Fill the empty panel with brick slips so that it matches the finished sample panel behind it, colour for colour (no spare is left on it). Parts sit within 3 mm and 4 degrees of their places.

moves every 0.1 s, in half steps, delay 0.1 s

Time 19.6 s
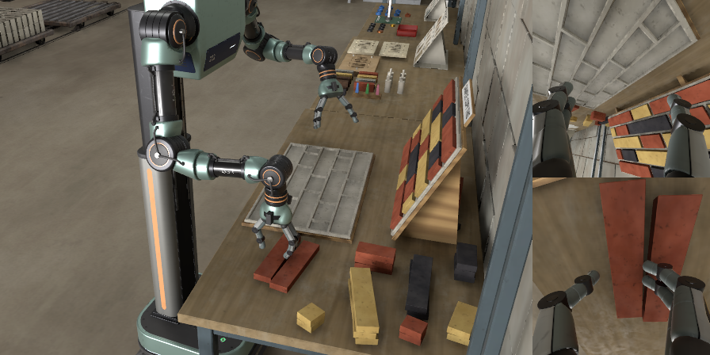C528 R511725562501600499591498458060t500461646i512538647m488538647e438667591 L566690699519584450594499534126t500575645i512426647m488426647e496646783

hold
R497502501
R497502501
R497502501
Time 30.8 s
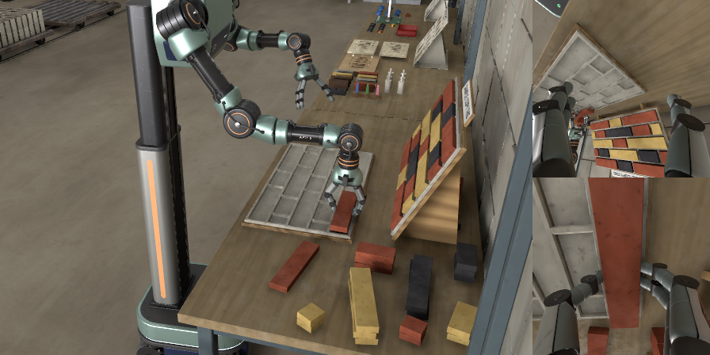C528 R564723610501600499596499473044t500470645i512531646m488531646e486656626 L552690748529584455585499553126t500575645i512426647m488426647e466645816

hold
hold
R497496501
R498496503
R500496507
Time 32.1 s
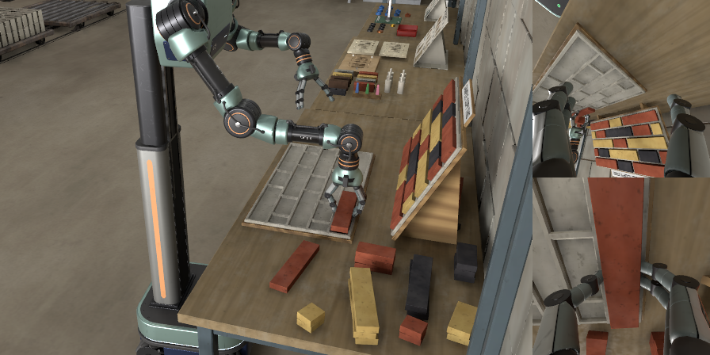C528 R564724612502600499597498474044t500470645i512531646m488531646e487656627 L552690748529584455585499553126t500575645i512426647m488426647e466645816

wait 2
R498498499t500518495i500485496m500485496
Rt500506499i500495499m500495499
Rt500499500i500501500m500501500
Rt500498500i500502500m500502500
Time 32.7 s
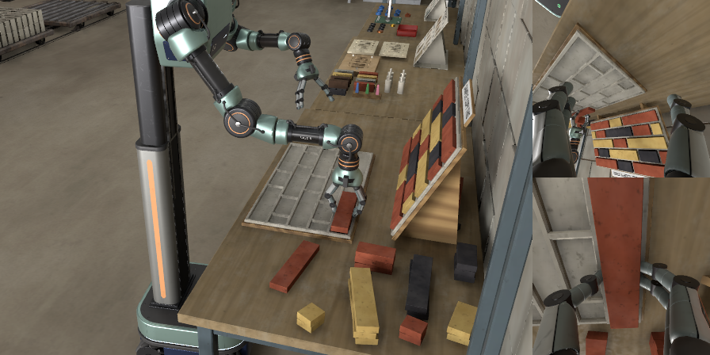C528 R564725612502600499597498474045t500469645i512531646m488531646e487656627 L552690749529584455585499553126t500575645i512426647m488426647e466645816

Rt500498499i500504500m500504500
Rt500497499i500505500m500505500
Rt500493500i500507500m500507500
Ri500505500m500505500
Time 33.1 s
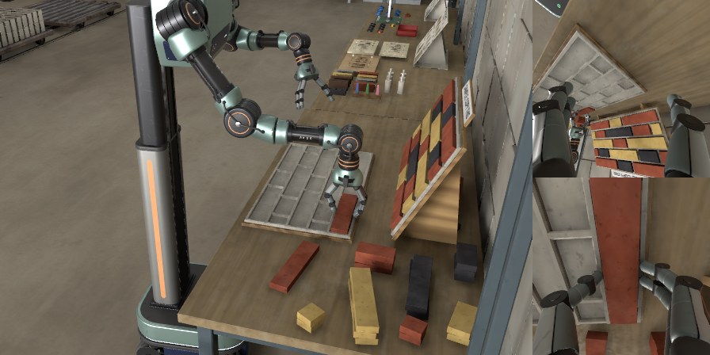C528 R564724612502600499597498474053t500465645i512535646m488535646e487656627 L552690749529584455585499553126t500575645i512426647m488426647e466645816

hold
hold
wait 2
R498482499
R495466497
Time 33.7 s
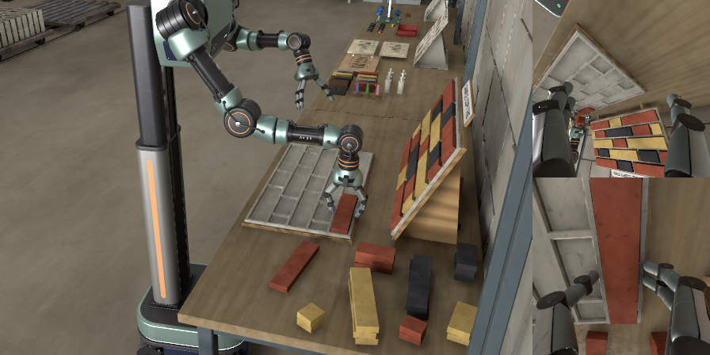C528 R564724612502600499597498474062t500460645i512539646m488539646e487656627 L552690749529584455585499553126t500575645i512426647m488426647e466645816

R488450485
R477446472499502502500
R461458445499504502500
R444478423500506500500
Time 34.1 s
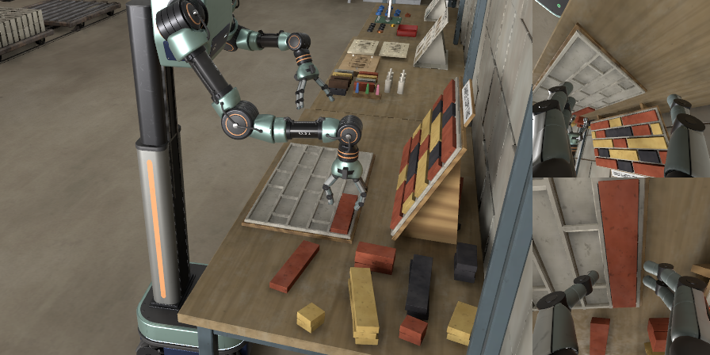C528 R562715609502600499596498474062t500460645i512539646m488539646e485657625 L552690749529584455585499553126t500575645i512426647m488426647e466645816

R434492405500508500500
R433498403500508500500
R436498405500510500500
R439498409500510500500
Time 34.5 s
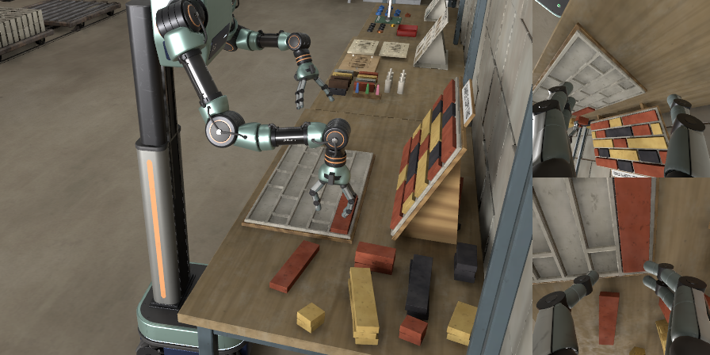C528 R550713591502600498595498469062t500460645i512539646m488539646e474659612 L552690748529584455585499553126t500575645i512426647m488426647e466645816

R439498409500508500500
R435500407500508500500
R435500404500510500500
R435500407500510500500
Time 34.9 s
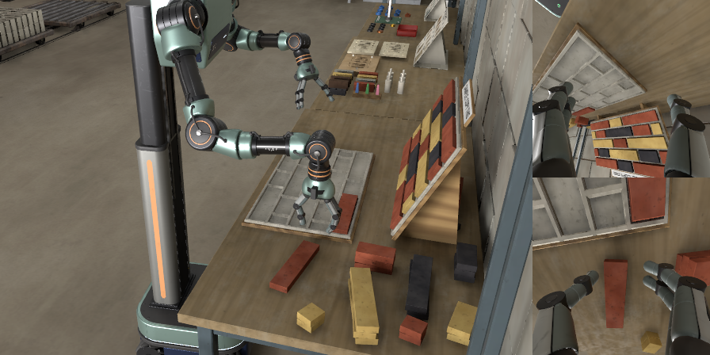C528 R538713572501600498593498463062t500460645i512539646m488539646e462655597 L552690748529584455585499553126t500575645i512426647m488426647e466645816

R444504419500508500500
R457510436500508500500
R475518457500506500500
R484522472500504500500
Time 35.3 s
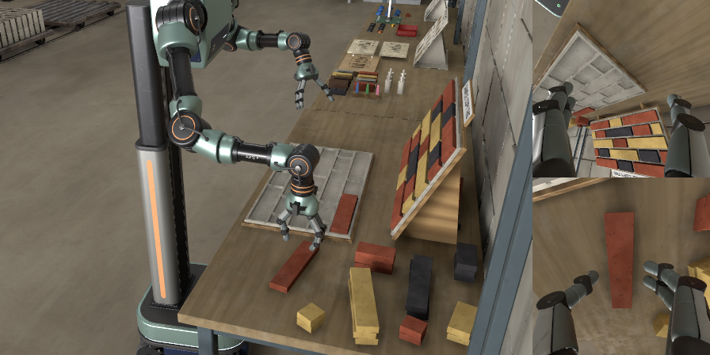C528 R527714555501600499590498457062t500460645i512539646m488539646e454649586 L552690748529584455585499553126t500575645i512426647m488426647e466645816

R493514489
hold
hold
hold
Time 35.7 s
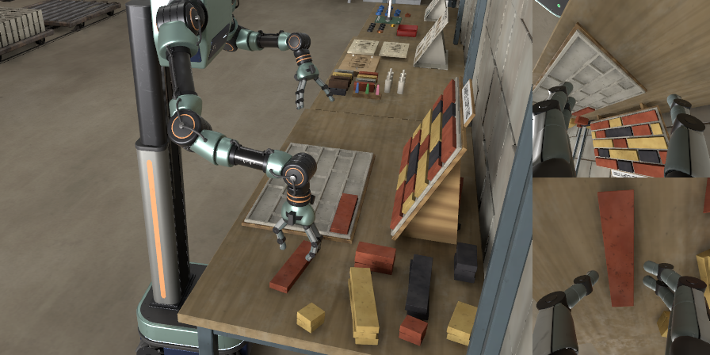C528 R525718551501600499589498455062t500460645i512539646m488539646e454648585 L552690748529584455585499553126t500575645i512426647m488426647e466646816

hold
R499498502
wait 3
R496508502
R495520504
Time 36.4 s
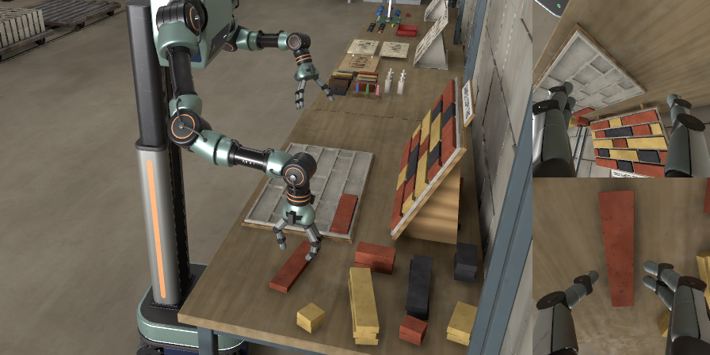C528 R525717551501600499589498455062t500460645i512539646m488539646e454649586 L552690748529584455585499553126t500575645i512426647m488426647e466646816

R495530504
R496534502
R497534501
R499530502
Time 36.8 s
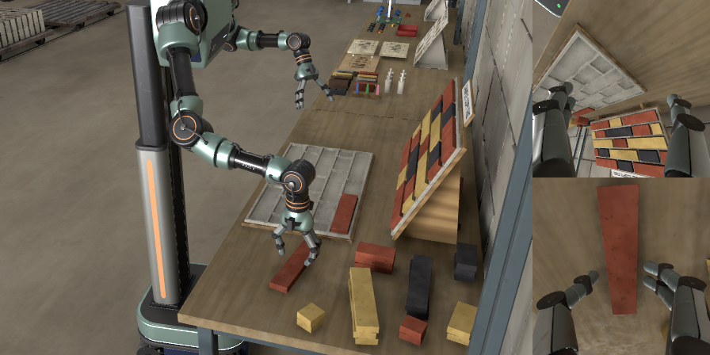C528 R524723551501600499589498455062t500460645i512539646m488539646e455650588 L552690748529584455585499553126t500575645i512426647m488426647e466646816

R499520502
R497512501
hold
hold
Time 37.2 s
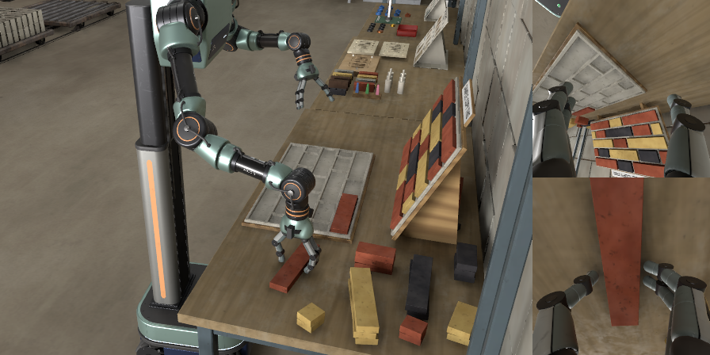C528 R524728551501600499589498455062t500460645i512539646m488539646e457651589 L552690748529584455585499553126t500575645i512426647m488426647e466646816

hold
Rt500508500i500492500m500492500
Rt500512500i500488500m500488500
Rt500512500
Rt500506498i500495499m500495499
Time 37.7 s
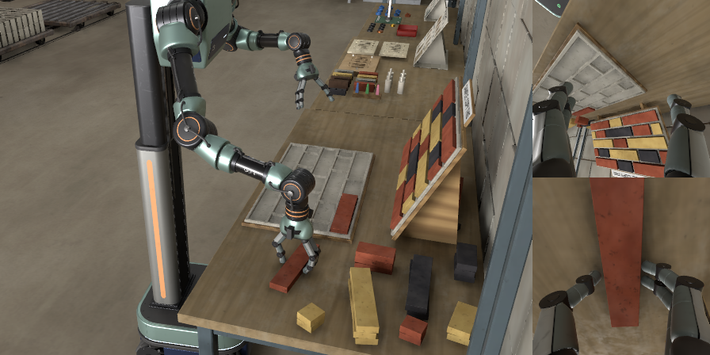C528 R524729551501600499589498455051t500465646i512534647m488534646e457651589 L552690748529584455585499553126t500575645i512426647m488426647e466646816

Rt500514495i500489497m500489497
R497500501t500525491i500481495m500481495
Rt500527490i500479494m500479494
Rt500529490i500477494m500477494
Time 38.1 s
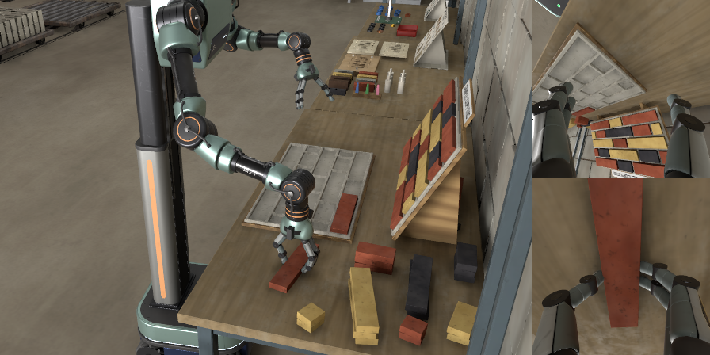C528 R524729551501600499589498455044t500469645i512530646m488531646e457651589 L552690748529584455585499553126t500575645i512426647m488426647e466646816

hold
Rt500528490
hold
R497490501
R496474502
R498454508
R496436514
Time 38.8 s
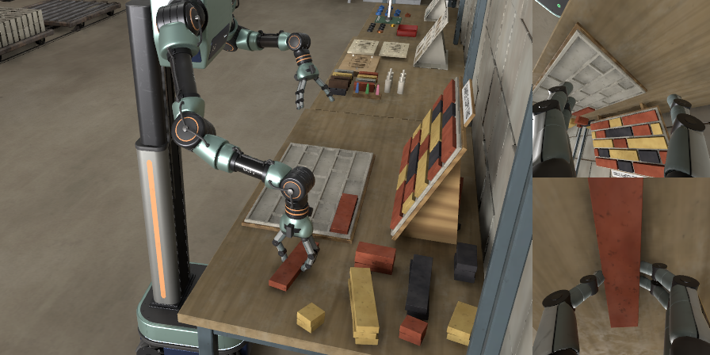C528 R524726551501600499589498455044t500470644i512530646m488530646e456651589 L552690748529584455585499553126t500575645i512426647m488426647e466646816

R489434538
R481452570500496500500
R474474597500494500500
R472486607500492500500
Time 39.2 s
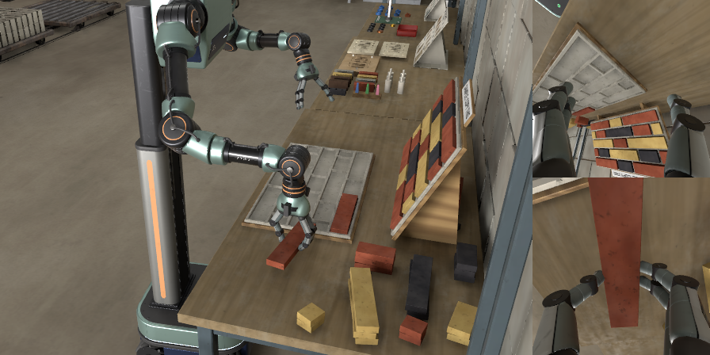C528 R522716562501600498590498457044t500470644i512530646m488530646e448650586 L552690748529584455585499553126t500575645i512426647m488426647e466645816

R474494608502492501500
R473496613502492501500
R474494615503492499500
R472494614501490498500
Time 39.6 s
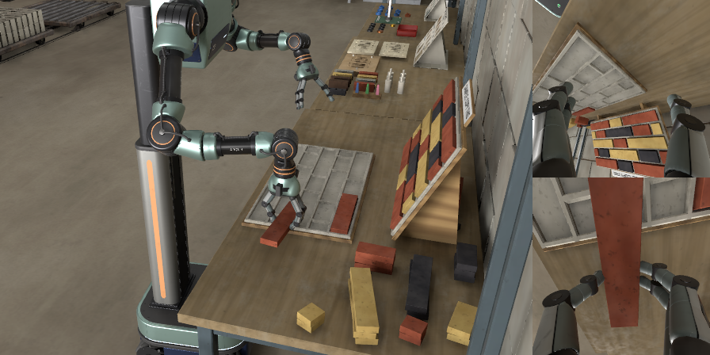C528 R516715584501600498592498462044t500470644i512530646m488530646e438655592 L552690748529584455585499553126t500575645i512426647m488426647e466646816

R472494612500490500500
R470496611502492501500
R472496607502492501500
R473498605502492501500
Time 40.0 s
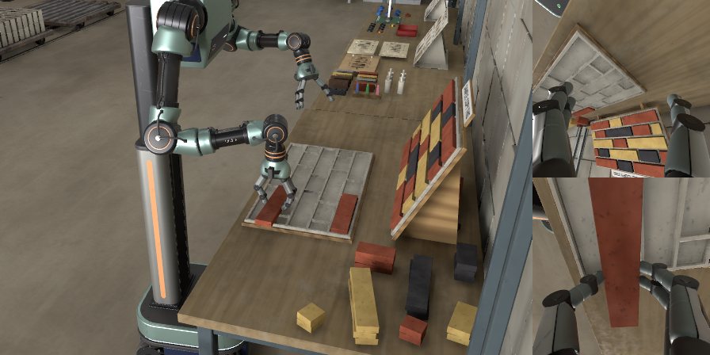C528 R511714605502600499594498467044t500470644i512530646m488530646e432664609 L552690748529584455585499553126t500575645i512426647m488426647e466646816

R476506600500492500500
R479520581500494500500
R483532558500494500500
R490534531
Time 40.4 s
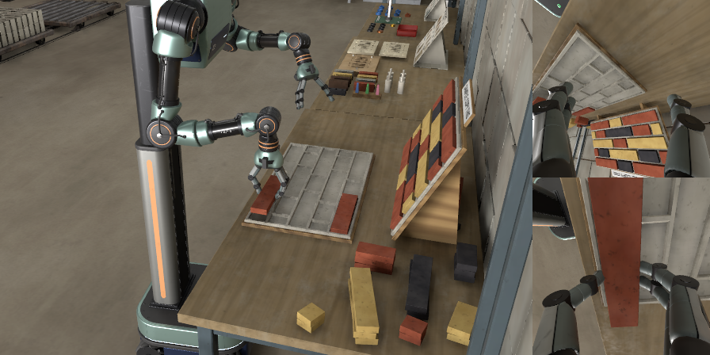C528 R506718626502600499596498473044t500470644i512530646m488530646e428670635 L552690749529584455585499553126t500575645i512426647m488426647e466646816

R494526513
hold
hold
R498496499
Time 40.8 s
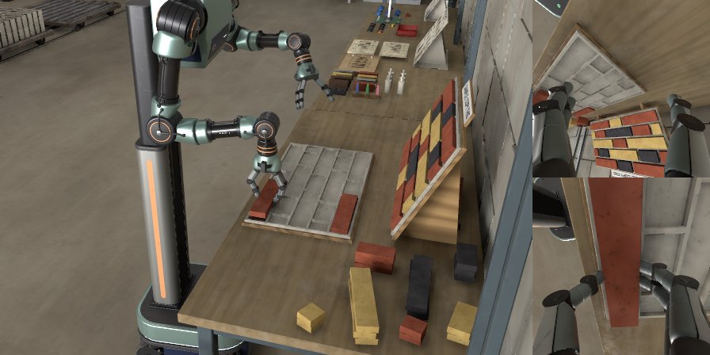C528 R505722629502600499597498474044t500470644i512530646m488530646e427670642 L552690748529584455585499553126t500575645i512426647m488426647e466646816

hold
R497498501
R497500498
R495502497
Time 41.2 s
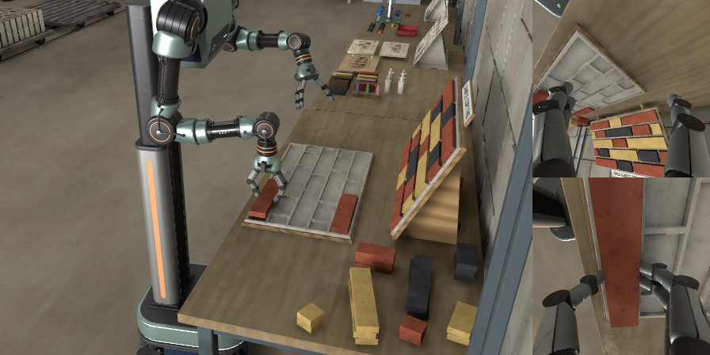C528 R505722629502600499597498474044t500470644i512530646m488530646e427670642 L552690749529584455585499553126t500575645i512426647m488426647e466646816

R497502498
R496502500
R496502500
R496502500
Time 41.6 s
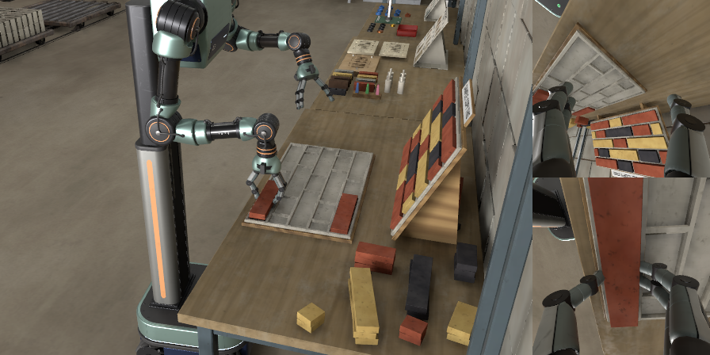C528 R505724629502600499597498474044t500470644i512530646m488530646e426669642 L552690748529584455585499553126t500575645i512426647m488426647e466646816

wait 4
R497498501t500521494i500482495m500482495
Rt500507499i500494499m500494499
Rt500499500i500501500m500501500
Rt500498500i500502500m500502500
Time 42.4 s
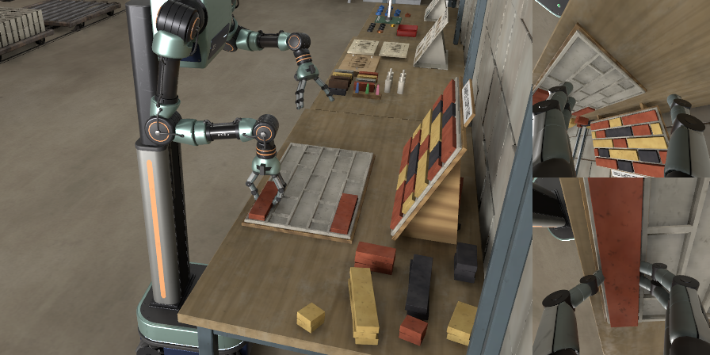C528 R504724629502600499596498474044t500469645i512531646m488531646e426669642 L552690749529584455585499553126t500575645i512426647m488426647e466646816

Rt500497500i500503500m500503500
Rt500496500i500504500m500504500
R498498499t500494500i500507500m500507500
Rt500495500i500505500m500505500
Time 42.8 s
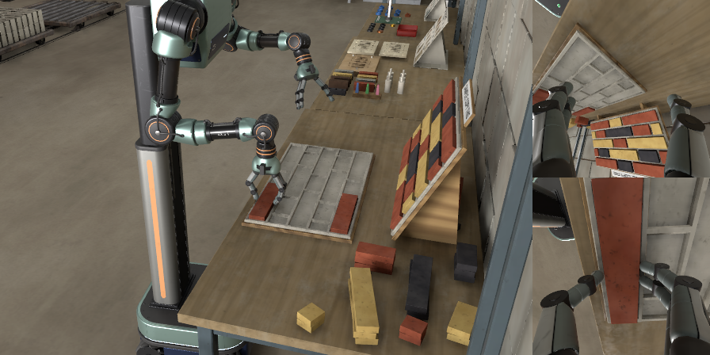C528 R504724629502600499596498474051t500466645i512534647m488534647e426669642 L552690749529584455585499553126t500575645i512426647m488426647e466646816

Rt500496500
hold
hold
Rt500499501
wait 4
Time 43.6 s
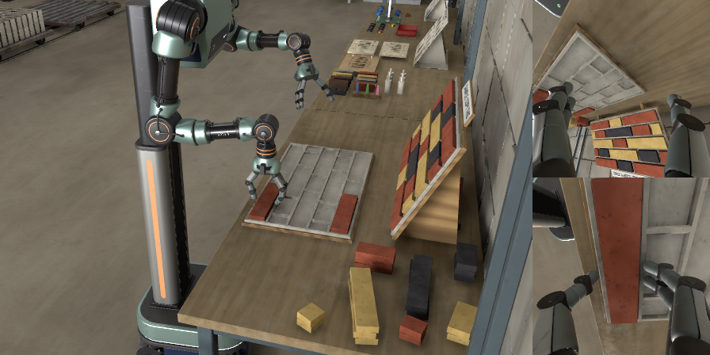C528 R504724629502600499597498474062t500460646i512539647m488539647e426669642 L552690749529584455585499553126t500575645i512426647m488426647e466646816

R497500498
hold
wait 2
R498484499t500498500i500502500m500502500
R498466499
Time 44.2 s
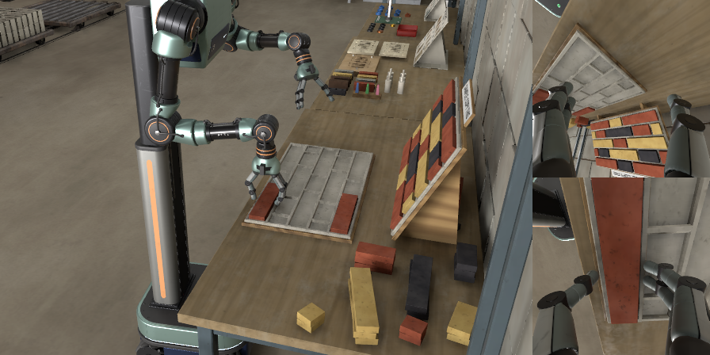C528 R504724629502600499597498474062t500460646i512539647m488539647e426669642 L552690749529584455585499553126t500575645i512426647m488426647e466646816

R499446497
R499438490
R496446457500502500500
R493464423502504501500
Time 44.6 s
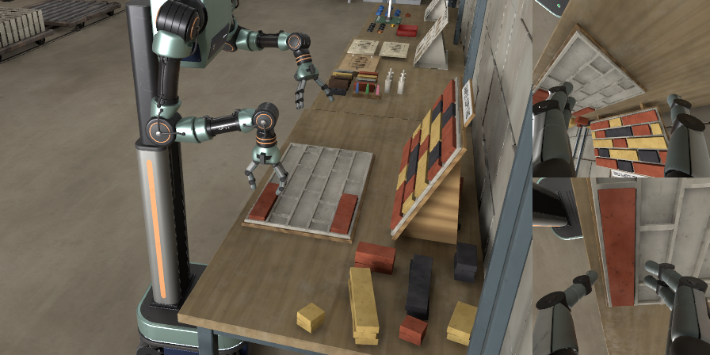C528 R505713627502600499596497474065t500458646i512540647m488540646e427670640 L552690749529584455585499553126t500575645i512426647m488426647e466646816

R491480400502506501500
R490490390502508501500
R490496390500510500500
R490498398500510500500
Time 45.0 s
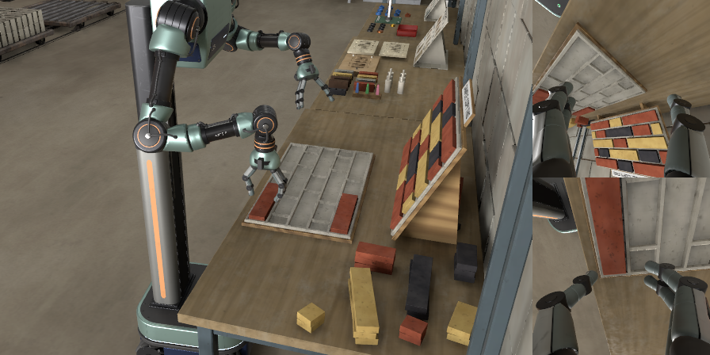C528 R503710610502600499595498470065t500458646i512540647m488540646e425662608 L552690748529584455585499553126t500575645i512426647m488426647e466646816

R490498398500512500500
R489498392500512500500
R490498393501512498500
R491498396501510498500
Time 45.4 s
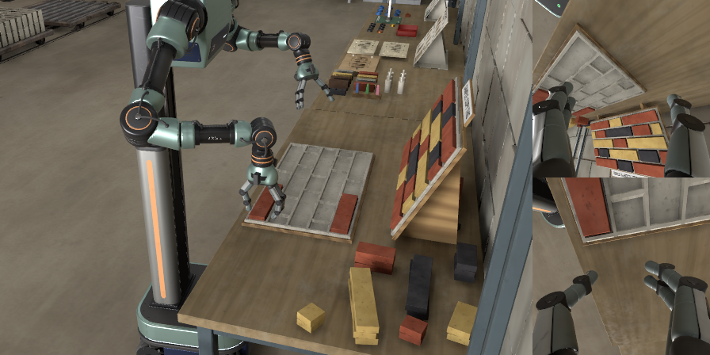C528 R501710585501600499592499461065t500458646i512540647m488540646e423643582 L552690749529584455585499553126t500575645i512426647m488426647e466646816

R492498399498510499500
R492498399498512499500
R490500398500512500500
R490500393500512500500
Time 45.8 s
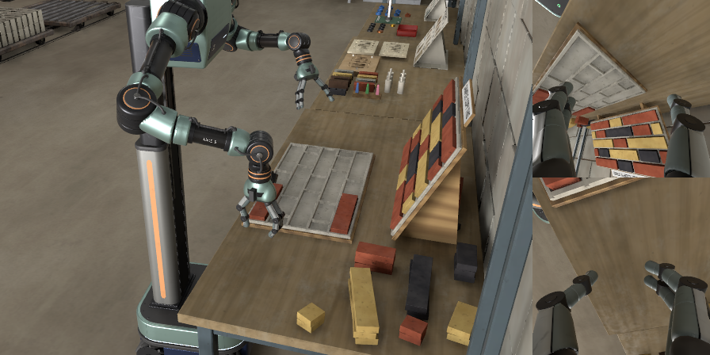C528 R500710563501600499589498454065t500458646i512540647m488540646e425628571 L552690748529584455585499553126t500575645i512426647m488426647e466646816

R491500392498512499500
R492500394498512499500
R493498397498512499500
R494496403500510500500
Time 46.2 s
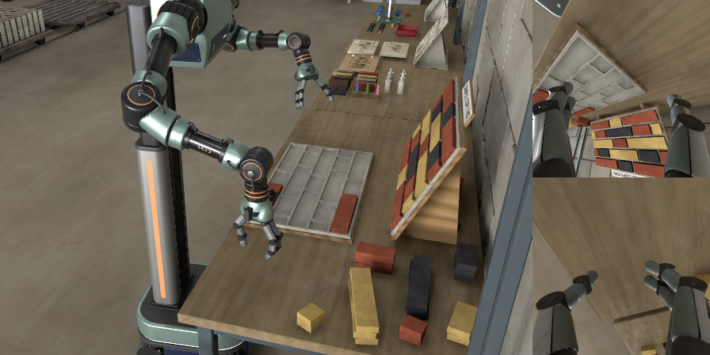C528 R499710543501600499585498447065t500458646i512540647m488540646e428625569 L552690748529584455585499553126t500575645i512426647m488426647e466646816

R494496414497510501500
R494498429497510501500
R496498446497510501500
R497498463500508500500
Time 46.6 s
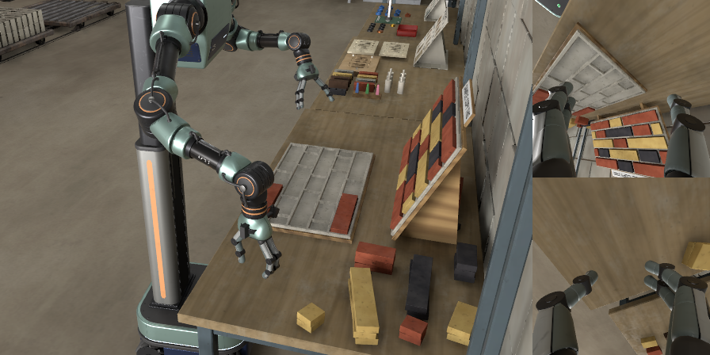C528 R498710523501600499580499440065t500458646i512540647m488540646e437630570 L552690748529584455585499553126t500575645i512426647m488426647e466646816

R498498480
hold
R498498503497500501500
hold
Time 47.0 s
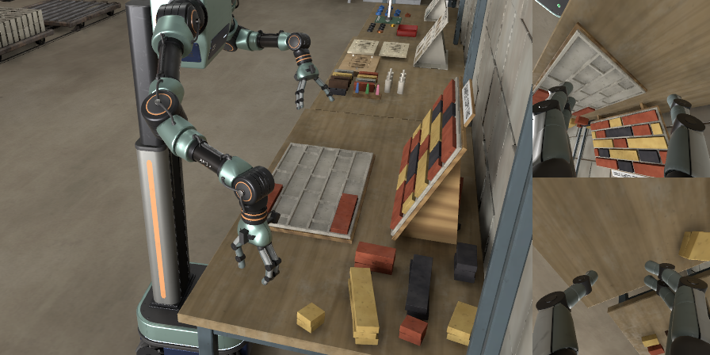C528 R498710519501600499578499438065t500458646i512540647m488540646e442631571 L552690748529584455585499553126t500575645i512426647m488426647e466646816

hold
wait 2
R499496502
R501496503
hold
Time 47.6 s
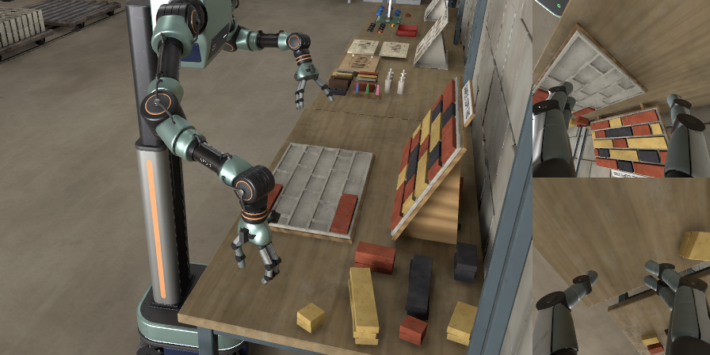C528 R498710519501600498578498438065t500458646i512540647m488540646e441631571 L552690748529584455585499553126t500575645i512426647m488426647e466646816

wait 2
B499498503
B495492510
B491482520
R494498499 B486471530
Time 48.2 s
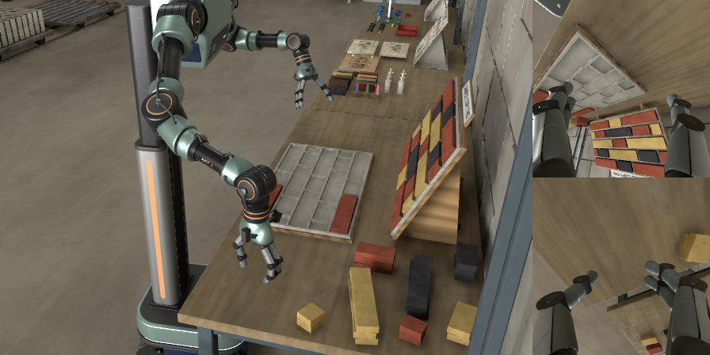C528 R500710519501600498579498439065t500458646i512540647m488540646e442631570 L551690749529584455584499554126t500575645i512426647m488426647e464646815

B482462540
B478455548
B475447557
B474442562
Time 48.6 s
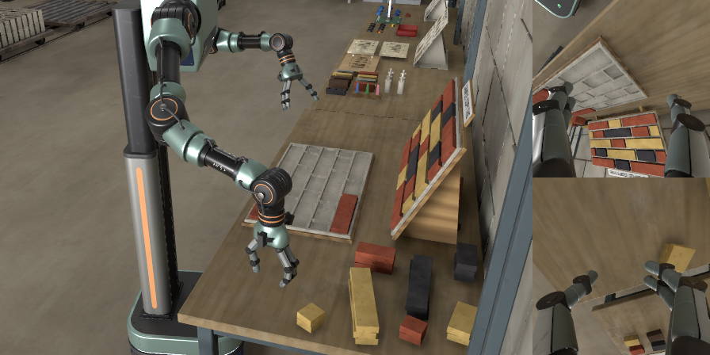C528 R510709514501600498585498448065t500458646i512540647m488540646e446631558 L536690748534584459578499563126t500575645i512426647m488426647e442645804

B472438567
B472436568
B472436568
B472437567
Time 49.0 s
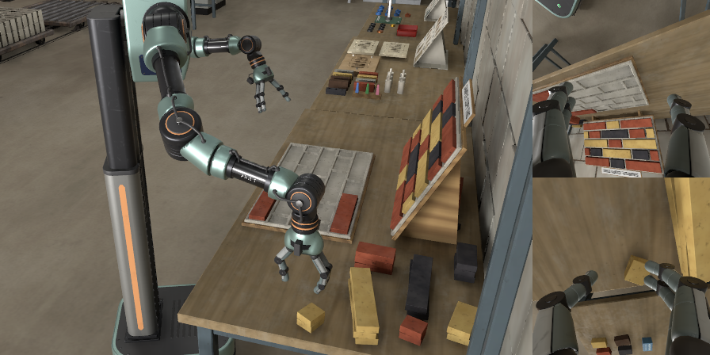C528 R528710508501600499593498464065t500458646i512540647m488540646e458631539 L510690742541584466565499576126t500575645i512426647m488426647e408646780

B474443562
B475446559
B478452552
B481460544
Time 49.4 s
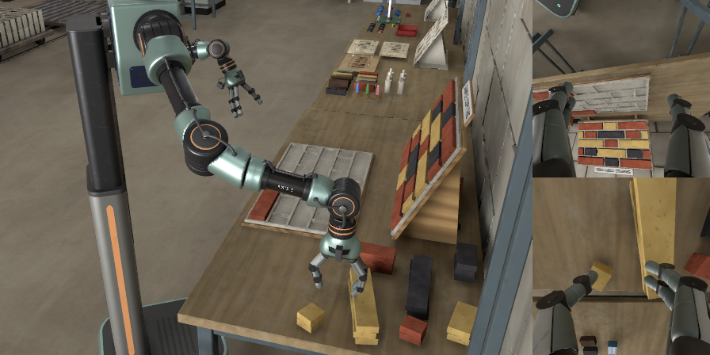C528 R548710505502600499598498482065t500458646i512540647m488540646e474631523 L487689732547584474549499587126t500575645i512426647m488426647e379646751

B485469533
B489478524
B494488513
hold
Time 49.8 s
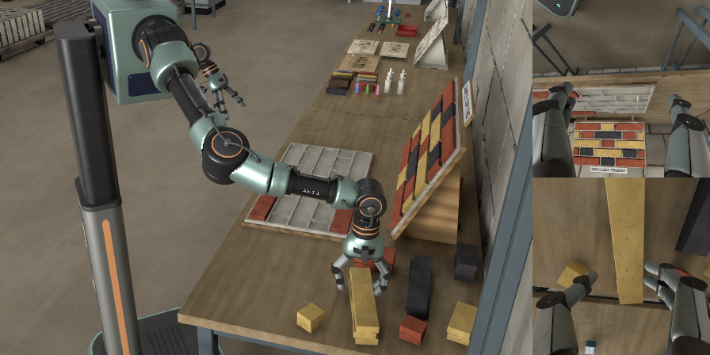C528 R560710505502600499600498493065t500458646i512540647m488540646e483631515 L475689724550584479540499592126t500575645i512426647m488426647e366645732

hold
hold
hold
hold
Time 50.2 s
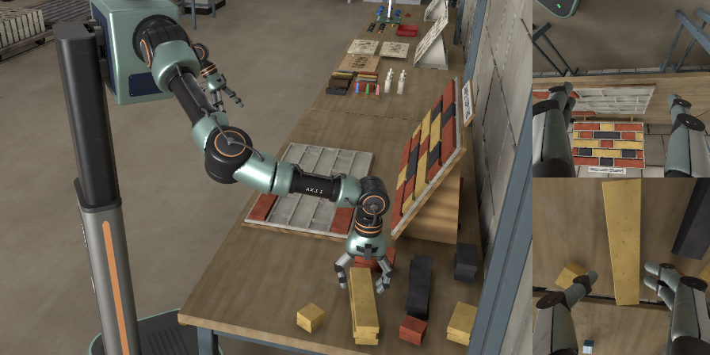C528 R560709506502600499600498493065t500458646i512540647m488540646e484631515 L474690725550584479539499592126t500575645i512426647m488426647e365646731

hold
hold
hold
hold
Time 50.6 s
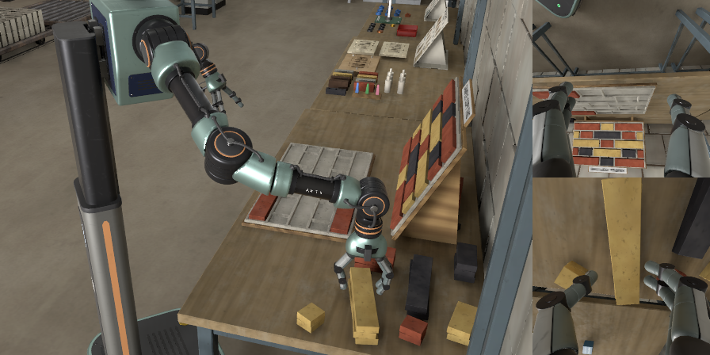C528 R560710505502600499600498493065t500458646i512540647m488540646e484631515 L474689724550584480539499592126t500575645i512426647m488426647e365646731

R502506508
R506516513500498500500
R507524516
R508526514500498500500
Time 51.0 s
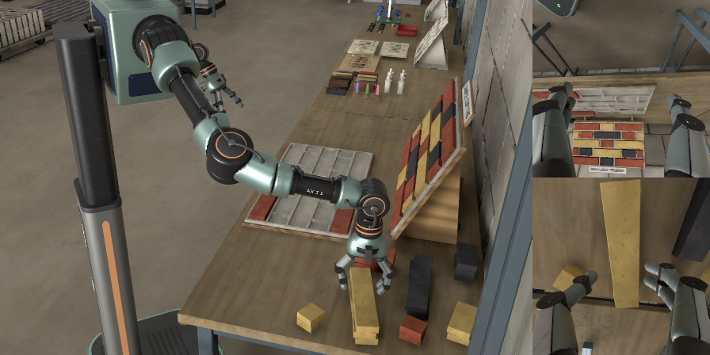C528 R561711506502600499600498494065t500458646i512540647m488540646e485633517 L474690724550584480539499592126t500575645i512426647m488426647e365646731

R505526510
R501524505
R496518502
R497510498
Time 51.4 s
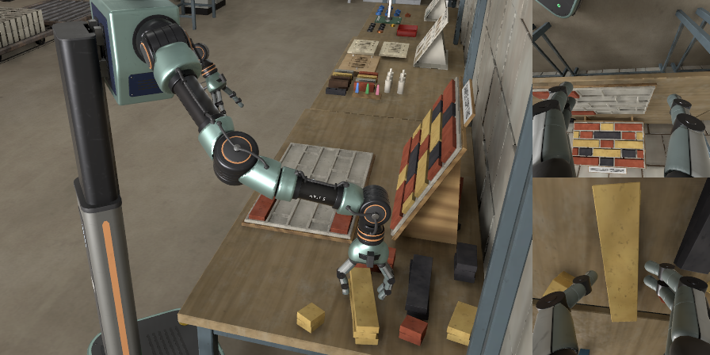C528 R563717509501600500600499495065t500458646i512540647m488540646e488637522 L474690724550584480539499592126t500575645i512426647m488426647e365646731

R497504498
hold
hold
hold
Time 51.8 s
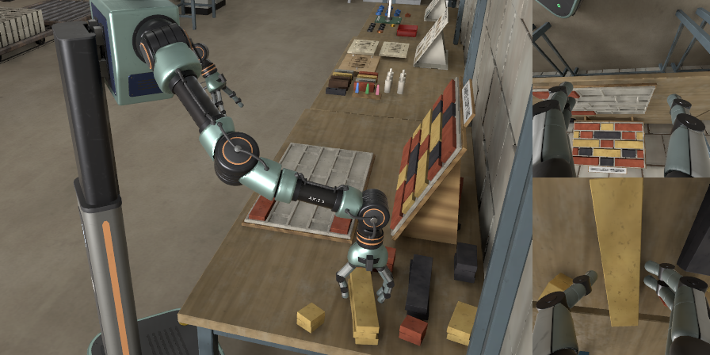C528 R562719509501600499600498495065t500458646i512540647m488540646e488637523 L474690724550584480539499592126t500575645i512426647m488426647e365646731

Rt500508500i500492500m500492500
Rt500512500i500488500m500488500
Rt500512500i500488500m500488500
Rt500503499i500498500m500498500
Rt500511497i500492498m500492498
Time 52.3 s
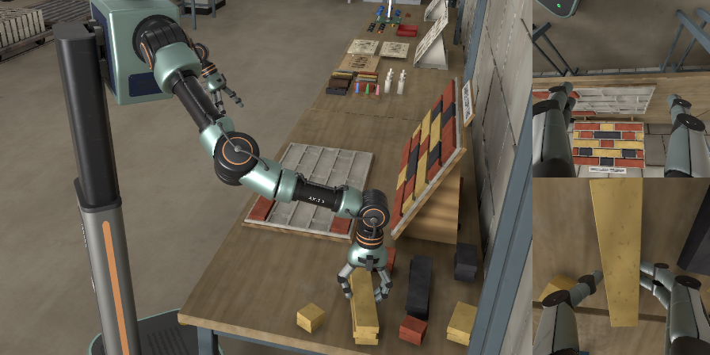C528 R562719509501600499600498495050t500466646i512533647m488533647e488637523 L474690724550584480539499592126t500575645i512426647m488426647e365646731

Rt500522493i500484496m500484496
Rt500528490i500478494m500478494
hold
Rt500529489i500476493m500476493
hold
Rt500528490
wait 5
R498494499
hold
hold
hold
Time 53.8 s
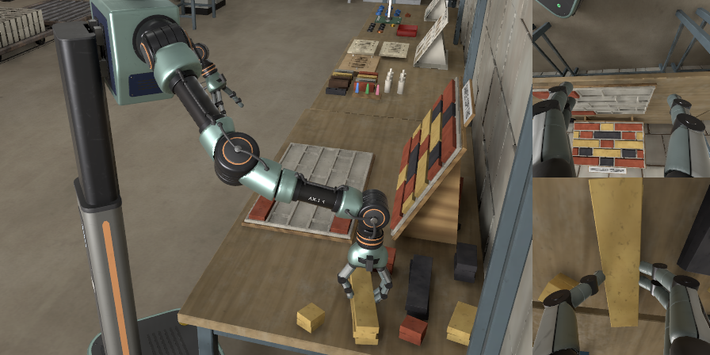C528 R562719508501600499600499495044t500470645i512531646m488531646e488637523 L474690724550584480539499592126t500575645i512426647m488426647e365646731

R497480501
R496464502
R494450517
R487448541
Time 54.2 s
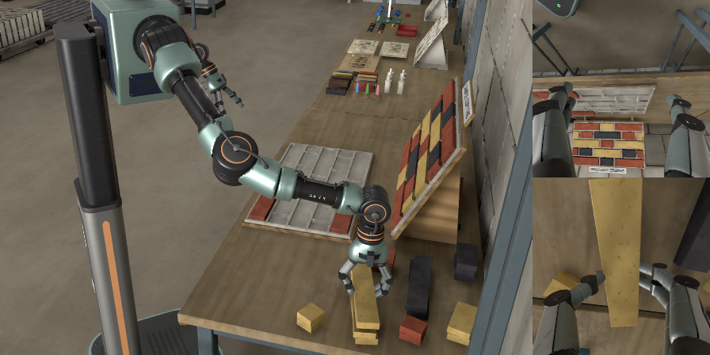C528 R563716509501600499600499495044t500470645i512531646m488531646e487636521 L474690724550584480539499592126t500575645i512426647m488426647e365646731

R478462574500502500500
R471482597500504500500
R470492611500506500500
R470494615500506500500
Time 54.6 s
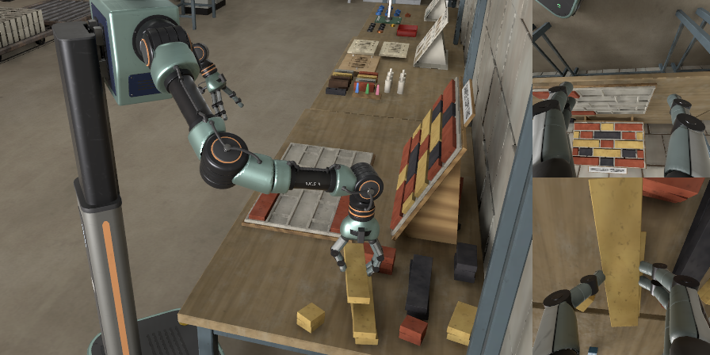C528 R558710525502600499600498493044t500470645i512531646m488531646e481635516 L474690724550584480539499592126t500575645i512426647m488426647e365646731

R470498611502506501500
R468498614502506501500
R469496612500506500500
R471494613500506500500
